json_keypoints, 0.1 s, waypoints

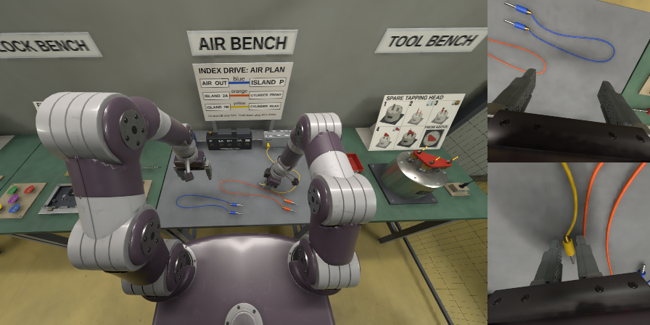R 428 -130 19, 7 25 -97, -96 28 1, 24. L 377 172 200, 0 0 -100, 0 100 0, 94. Base. Camera 15 -2 783, 58 -2 -81, -3 -100 0
{"right": {"points": [419.8, -159.4, 134.6, 449.1, -136.0, 18.5, 406.5, -123.3, 18.8]}, "left": {"points": [377.5, 171.6, 319.8, 377.4, 228.6, 199.8, 377.4, 114.6, 199.8]}, "base": [0.0, 0.0, 0.000]}

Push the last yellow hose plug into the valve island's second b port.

{"right": {"points": [418.9, -159.4, 134.8, 437.8, -132.6, 18.9, 418.1, -126.7, 18.9]}, "left": {"points": [377.1, 171.5, 319.1, 377.1, 228.5, 199.1, 377.1, 114.5, 199.1]}, "base": [-0.2, 0.0, 0.000]}
